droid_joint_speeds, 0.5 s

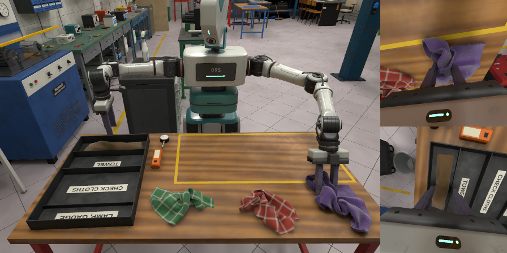R joints 103 80 -89 93 -86 107 -79, 392 -495 960, -8 -1 -100, 100 5 -8, 60. L joints 88 45 -97 62 -95 59 -160, 678 381 842, 41 0 -91, 0 100 0, 38. Torso joints 308. Base. Camera 1299 -106 1535, -85 -2 -53, -1 100 -2

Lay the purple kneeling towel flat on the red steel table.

[0.00, 0.00, 0.00, 0.00, 0.00, 0.00, 0.00, 0.53, 0.03, 0.24, -0.04, 0.48, -0.13, 0.01, 0.22, 0.73, 0.000, 0.000, 0.000, 0.000]
